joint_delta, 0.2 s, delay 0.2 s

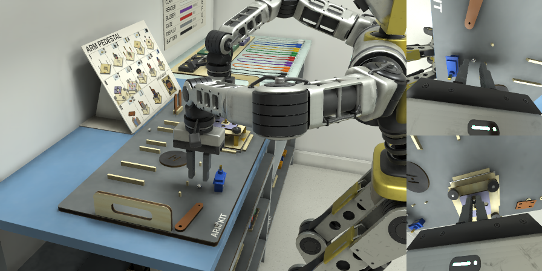R joints 110 5 -115 81 -66 72 66, 455 18 94, 0 0 -100, 3 -100 0, 10. L joints 104 63 -114 111 -88 77 -42, 409 289 53, 0 0 -100, 100 3 0, 25. Torso joints 360. Base. Camera 97 1110 588, 31 -84 -44, -94 -35 1

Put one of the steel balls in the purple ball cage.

R488497492503490487505491 L480498493500483480505500 B500500500
